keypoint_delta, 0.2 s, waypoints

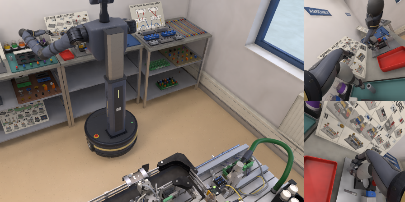R -645 1187 2106, 2 100 -2, -29 2 96, 7, tips 15 35 125, 24 57 125, 6 57 126, -10 43 56, -22 42 51. L -852 1104 2038, 33 86 38, -56 50 -66, 96, tips 15 12 123, 21 -106 124, 4 -106 125, -13 -107 122, -28 -104 102. Base. Camera 1247, 5 65 76, 100 -8 0

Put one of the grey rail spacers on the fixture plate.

R501505499496501508499500496t501511497i498496499m499495498r500500500l501499501 L501500501499500498498501501 B500500500
